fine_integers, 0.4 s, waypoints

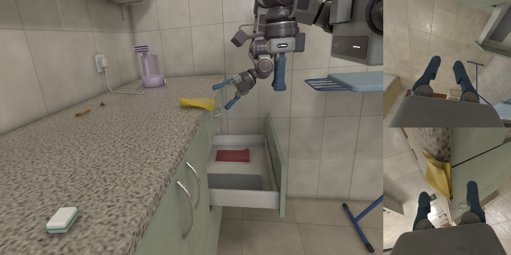R 451 -43 917, 83 31 -47, -44 -16 -88, 72. L 296 269 1015, 0 0 -100, 0 -100 0, 25. Base. Camera 365 830 1115, 22 -92 -33, -98 -20 -9
45076,-4348,91663,-17639,12264,-7347,7200,29637,26931,101458,-31394,-59,-20,2521,0,0,0

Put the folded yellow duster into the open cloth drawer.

49306,-3150,91161,-17039,11881,-7786,7200,29659,26947,101456,-31402,-60,-21,2521,6,3,0
